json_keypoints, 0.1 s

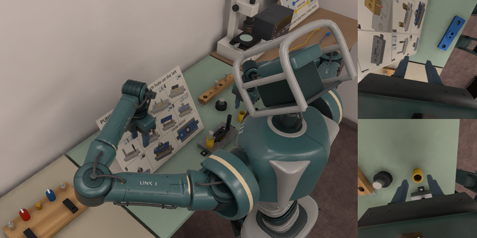R 352 -299 69, -1 0 -100, -100 -9 1, 49. L 397 219 232, 1 0 -100, -100 -8 -1, 44. Base. Camera -219 629 1066, 51 -49 -71, -68 -73 1
{"right": {"points": [352.4, -299.2, 188.7, 386.1, -295.5, 68.5, 317.2, -301.7, 68.9]}, "left": {"points": [395.9, 219.3, 352.0, 364.9, 216.6, 231.8, 428.6, 221.8, 232.2]}, "base": [0.0, 0.0, 0.000]}

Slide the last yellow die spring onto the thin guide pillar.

{"right": {"points": [351.7, -298.5, 178.7, 385.4, -294.8, 58.4, 316.5, -301.0, 58.9]}, "left": {"points": [395.9, 218.5, 351.9, 364.8, 216.1, 231.7, 428.5, 221.3, 232.1]}, "base": [0.1, 0.0, 0.000]}
